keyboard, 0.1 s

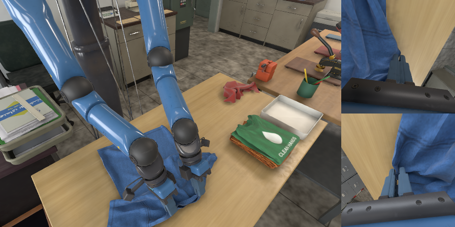R 3 621 257, 32 90 -28, -58 42 69, 10. L 100 622 317, 25 90 -35, 62 -43 -66, 3. Base. Camera 650, 0 66 75, 100 0 0

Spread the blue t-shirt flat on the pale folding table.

R> d3 s2 e1 z9 L> d3 s2 l1 z15
